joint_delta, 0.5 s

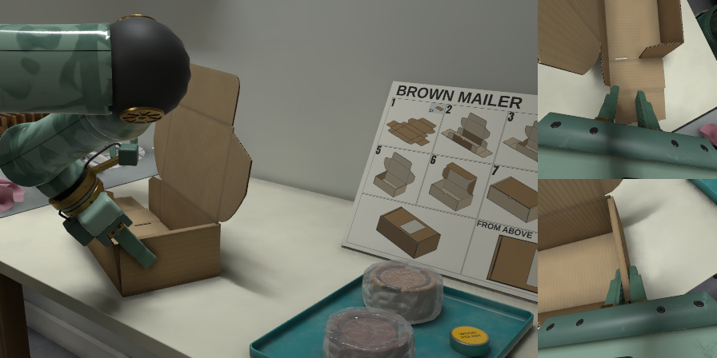R joints 103 19 -120 126 67 -99 150, 462 -69 837, 62 0 -79, -1 -100 0, 9. L joints 71 51 -52 80 136 -115 -43, 541 292 898, -10 -47 -88, -96 28 -4, 28. Torso joints 255. Base. Camera 220 -890 1196, 46 84 -28, 88 -47 0

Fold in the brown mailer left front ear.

R497496499496503495510491 L522450500363505530546500 B500500500
